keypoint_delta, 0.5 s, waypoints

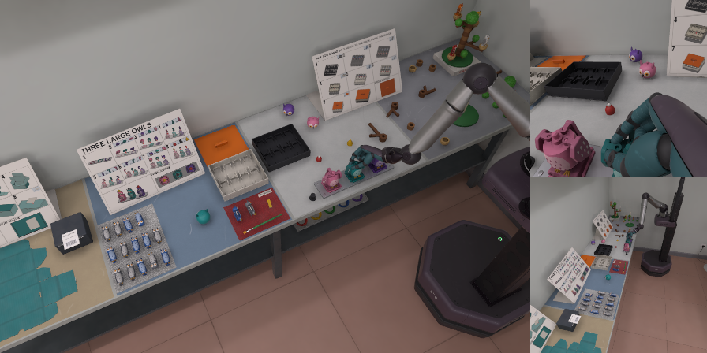R 286 1438 1079, -67 71 -22, -39 -8 92, 0, tips 16 36 124, 16 58 125, 7 45 64, -10 43 57, -22 42 52. Base. Camera 1526, -4 81 58, 100 5 0

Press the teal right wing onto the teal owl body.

R499500500503501495500501505t499496500i499503500m500499501r500500500l500499501
